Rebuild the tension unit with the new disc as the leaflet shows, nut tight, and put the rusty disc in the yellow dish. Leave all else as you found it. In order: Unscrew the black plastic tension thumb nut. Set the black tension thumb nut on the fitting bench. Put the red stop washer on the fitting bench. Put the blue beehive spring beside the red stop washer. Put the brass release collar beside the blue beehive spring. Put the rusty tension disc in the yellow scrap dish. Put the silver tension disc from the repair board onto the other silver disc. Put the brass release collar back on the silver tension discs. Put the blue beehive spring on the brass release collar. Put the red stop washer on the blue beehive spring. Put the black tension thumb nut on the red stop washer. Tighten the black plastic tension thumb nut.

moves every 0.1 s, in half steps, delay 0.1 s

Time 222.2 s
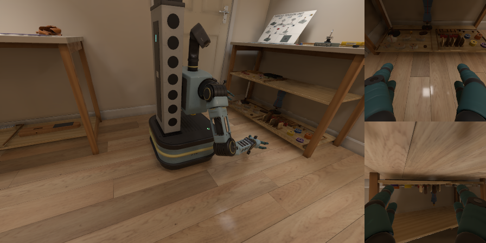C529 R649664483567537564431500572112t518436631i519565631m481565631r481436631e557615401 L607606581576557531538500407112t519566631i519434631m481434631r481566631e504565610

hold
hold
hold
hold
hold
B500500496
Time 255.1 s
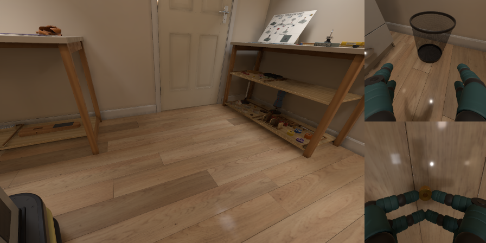C529 R237682225500600500532500405015t519484609i519516609m481506608r481493608e264610294 L293606147439557445433500574112t519566631i519434631m481434631r481566631e400565155

R511458505
R512456502
R510456503500500500500t500502500i500497498m500498499r500502499
R510464503i500496498
R508472503t500502499i500496497m500497498r500503498
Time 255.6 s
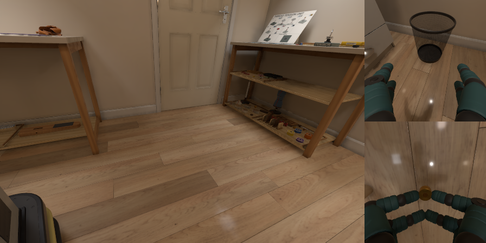C529 R239674225500600500532500405015t519484609i519516609m481506608r481493608e263610297 L293606147439557445433500574112t519566631i519434631m481434631r481566631e400565155

R507482503
R504490501i500498498m500498499r500501499
Ri500498499
hold
Rt500501500
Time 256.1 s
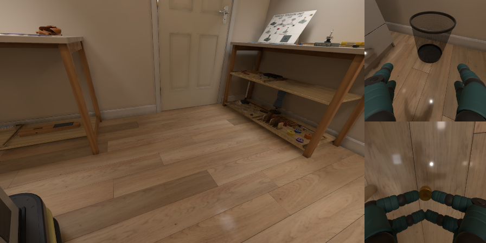C529 R240671226500600500532500405015t519485609i519516608m481506608r481493608e262610299 L293606147439557445433500574112t519566631i519434631m481434631r481566631e400565155

hold
hold
B496500500
B488500500
B479500500
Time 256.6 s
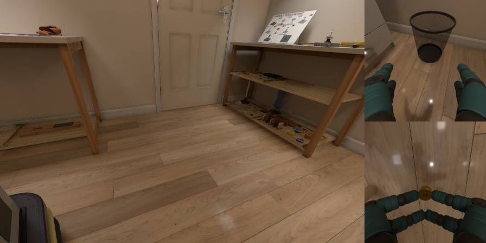C529 R241671226500600500532500405015t519484609i519516609m481506608r481493608e263610299 L294606148439557445433500574112t519566631i519434631m481434631r481566631e400565156

B471500500
R500498500 B463500500
B455500500
B448500500
B443500500
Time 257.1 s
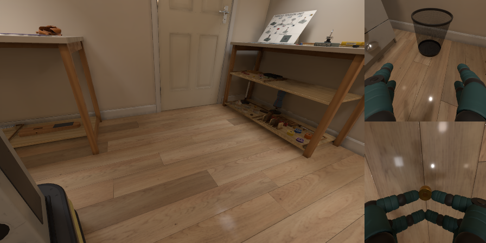C529 R255671238500600500532500405015t519484609i519516609m481506608r481493608e275610310 L308606160439557445433500574112t519566631i519434631m481434631r481566631e412565167

B438500500
B433500500
B429500500
B427500500
B427500500
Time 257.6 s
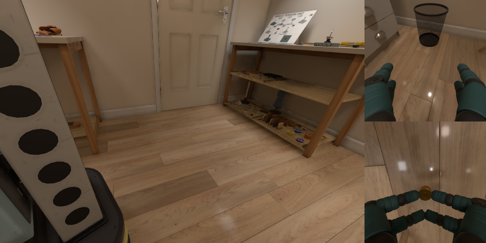C529 R280671261500600500532500405015t519484609i519516609m481506608r481493608e299610331 L333606183439557445433500574112t519566631i519434631m481434631r481566631e437565188

Rt500502498i500498499r500502499 B427500500
B427500500
B429500500
B432500500
B437500500
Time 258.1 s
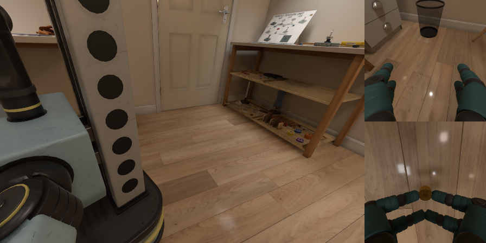C529 R308671286500600500532500405015t519485609i519516609m481506608r481493608e328610357 L361606208439557445433500574112t519566631i519434631m481434631r481566631e465565214

B442500500
B447500500
B453500500
B461500500
B470500500
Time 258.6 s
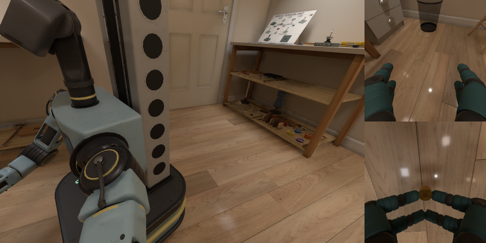C529 R329671305500600500532500405015t519485608i519516609m481506608r481493608e350610376 L382606227439557445433500574112t519566631i519434631m481434631r481566631e487565233

B478500500
B486500500
B494500501
B498501503
B499502506
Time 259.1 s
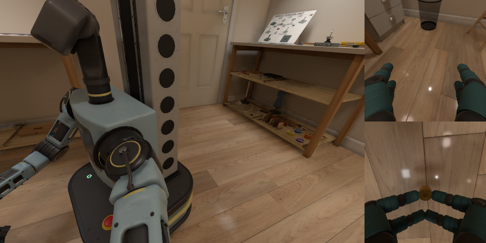C529 R336671310500600500532500405015t519485608i519516609m481506608r481493608e358610383 L389606232439557445433500574112t519566631i519434631m481434631r481566631e495565240

B497504510
B496505515
B494507519
B493509523
B491510527
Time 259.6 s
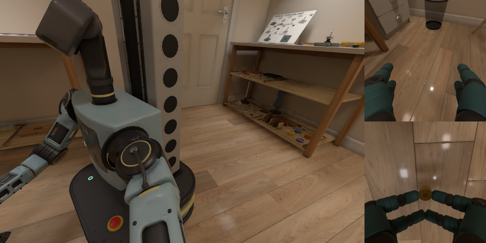C529 R342671304500600500536500407015t519485608i519516609m481506608r481493608e359610379 L399606229442557442430500571112t519566631i519434631m481434631r481566631e503565242

B490512531
B489513535
B488514539
B486515543
B485517547
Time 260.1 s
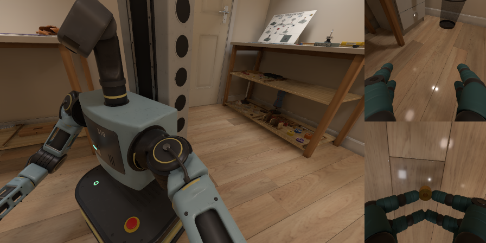C529 R358671290500600500548500412015t519485608i519516609m481506608r481493608e366610367 L424606222449557435421500562112t519566631i519434631m481434631r481566631e525565248

B484519550
B483520554
B481521557
B480522561
B479523564
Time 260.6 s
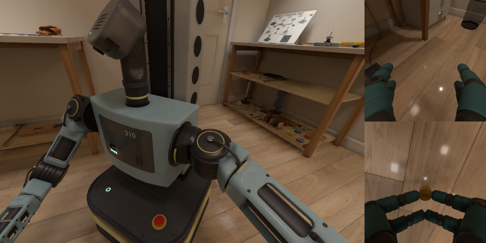C529 R387671273500600500564500423015t519485608i519516609m481506608r481493608e380610350 L465606219463557427411500545112t519566631i519434631m481434631r481566631e557565263

B478524567
B477525569
B476526572
B476526575
B475527577
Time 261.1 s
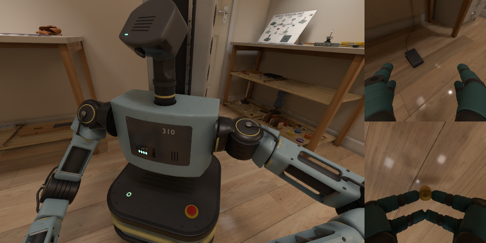C529 R429671259500600500581500441015t519485608i519516609m481506608r481493608e402610333 L517606226482557420402500522112t519566631i519434631m481434631r481566631e595565291

B474528579
B473529581
B472530584
B471530585
B471531587
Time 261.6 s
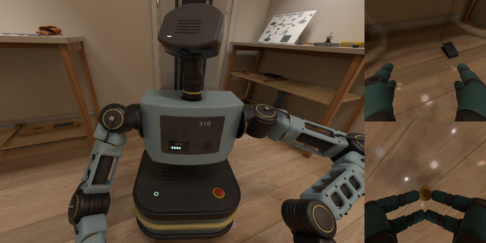C529 R480671257500600500594500467015t519485608i519516609m481506608r481493608e432610319 L574606251506557418400500493112t519566631i519434631m481434631r481566631e630565335

B471531588
B470532589
B470532590
B470532591
B470532591
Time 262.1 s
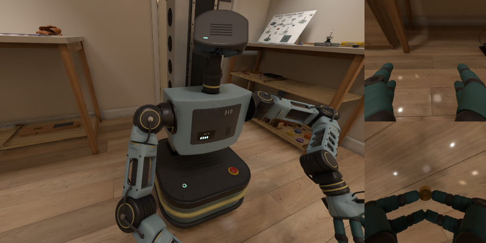C529 R534671271500600500600500499015t519485608i519516609m481506608r481493608e469610316 L625606296532557424408500461112t519566631i519434631m481434631r481566631e651565393

B469532591
B469532592
B469532592
B469532592
B469532591
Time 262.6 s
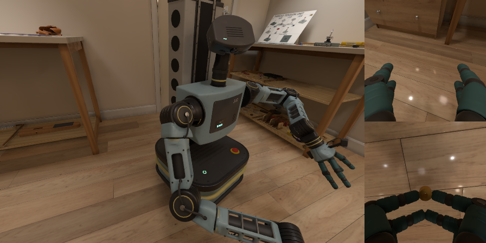C529 R582671304500600500595500532015t519485608i519516609m481506608r481493608e506610324 L660606357555557439426500433112t519566631i519434631m481434631r481566631e653565457

B470532590
B470532589
B471531589
B471531588
B471530586
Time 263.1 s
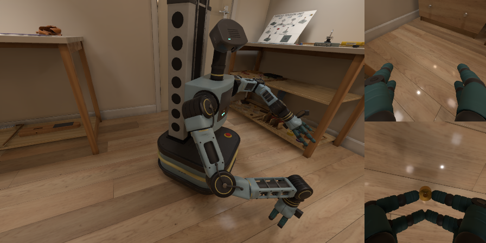C529 R616671349500600500580500560015t519485608i519516609m481506608r481493608e538610344 L673606424572557460451500413112t519566631i519434631m481434631r481566631e634565517

B472530584
B473529582
B473529581
B474528579
B475527576
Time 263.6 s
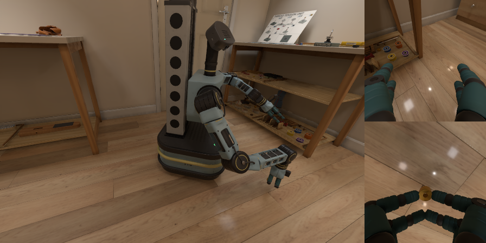C529 R634671399500600500558500581015t519485608i519516609m481506608r481493608e560610371 L665606488581557483479500402112t519566631i519434631m481434631r481566631e600565565

B476526573
B477525571
B478525568
B478524565
B479523562
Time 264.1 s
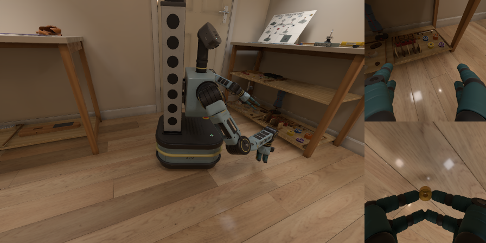C529 R636671444500600500535500594015t519485608i519516609m481506608r481493608e572610398 L644606538582557504505500400112t519566631i519434631m481434631r481566631e560565596

B481521559
B482520556
B483519552
B484517549
B486516545
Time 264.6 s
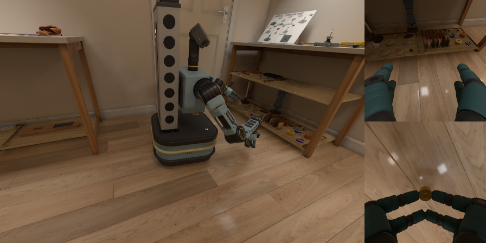C529 R629671479500600500515500599015t519485608i519516609m481506608r481493608e576610422 L618606573580557521525500403112t519566631i519434631m481434631r481566631e523565613

B487515541
B488514537
B490512533
B491511529
B492509525
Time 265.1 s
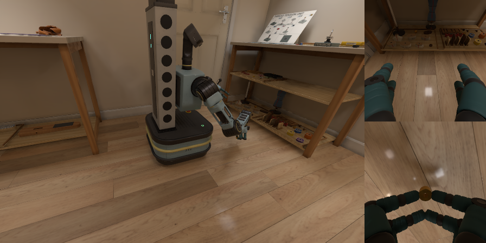C529 R621671501500600500502500600015t519485608i519516609m481506608r481493608e576610439 L597606593576557532538500408112t519566631i519434631m481434631r481566631e496565620

B493508521
B495506517
B496505513
B497503509
hold
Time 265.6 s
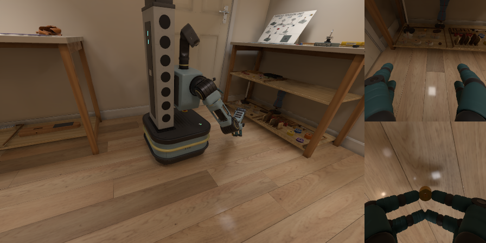C529 R616671512500600500495500600015t519485608i519516609m481506608r481493608e575610447 L586606601574557537544500410112t519566631i519434631m481434631r481566631e482565622

hold
hold
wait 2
R500494500 L500494500
R500488500t500501500i500497498e500490500 L500488500e500490500
R500480500e500480500 L500478500e500480500
